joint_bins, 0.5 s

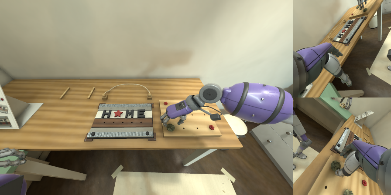R joints 93 59 -87 113 100 -52 -47, 403 -128 59, 0 0 -100, -1 100 0, 54, tips 15 13 124, 23 81 125, 6 82 125, -10 41 66. L joints -32 33 72 122 96 -83 -52, 190 458 108, 0 0 -100, -86 50 0, 93, tips 15 8 124, 21 -98 127, 4 -102 125, -12 -103 122. Torso joints 441. Base. Head 0 47. Camera 162 0 500, 69 0 -73, 0 -100 0

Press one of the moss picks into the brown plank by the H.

120 121 117 115 126 141 118 143 128 128 128 128 128 128 128 128 128 128 128 128 128 128 129 128 128 128 128 248 128 128 128 128 128 128 128 128 128 128 128 128 127 128 128 128 128 128
